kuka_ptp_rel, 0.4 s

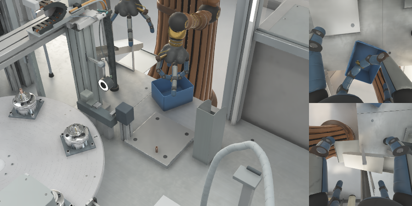R joints 73 -56 -76 128 -54 -101 26, 408 -2 235, 0 0 -100, 66 -75 0, 195, tips 0 -110 179, 109 0 179, 0 109 179, -109 0 179. L joints 1 -6 10 123 2 -107 120, 507 322 145, 17 2 -99, 63 -77 9, 4, tips 0 11 162, 131 0 168, 0 -12 163, -132 0 167. Torso joints 525. Camera 1673 1117 1280, -59 -45 -67, -60 80 -1

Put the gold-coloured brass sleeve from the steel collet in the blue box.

R: PTP_REL {A1 0.07, A2 0.01, A3 -0.03, A4 -0.06, A5 -0.01, A6 -0.01, A7 0.00}
L: PTP_REL {A1 -0.31, A2 -2.55, A3 -0.50, A4 0.25, A5 0.16, A6 -0.38, A7 -0.93}
L: GRIP(0.0)
